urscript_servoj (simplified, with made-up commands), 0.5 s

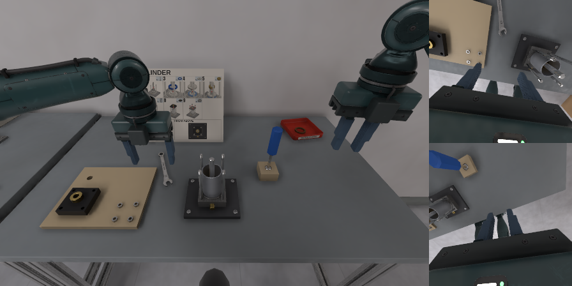R joints 102 58 -80 107 102 -107 -119, 420 -274 257, 0 0 -100, -17 -99 0, 28. L joints 100 39 -92 102 98 -92 -118, 455 150 183, 1 -1 -100, -1 -100 1, 79. Torso joints 356. Base. Head 0 38. Camera 116 0 496, 79 0 -62, 0 -100 0
right: servoj([1.7811, 1.0200, -1.3975, 1.8651, 1.7872, -1.8711, -2.0808])
right: rq_move(190)
left: servoj([1.7422, 0.6828, -1.6003, 1.7786, 1.7161, -1.6102, -2.0520])
left: rq_move(71)
set_torso([0.356])
set_base([0.000, 0.000, 0.0000])
set_head([-0.0005, 0.6629])

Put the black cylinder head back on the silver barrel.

right: servoj([1.7734, 1.0237, -1.4013, 1.8718, 1.7805, -1.8627, -2.0806])
left: servoj([1.6425, 1.0029, -1.6270, 1.8383, 1.6119, -1.5606, -2.3153])
left: rq_move(39)
set_torso([0.360])
set_head([0.0016, 0.6610])
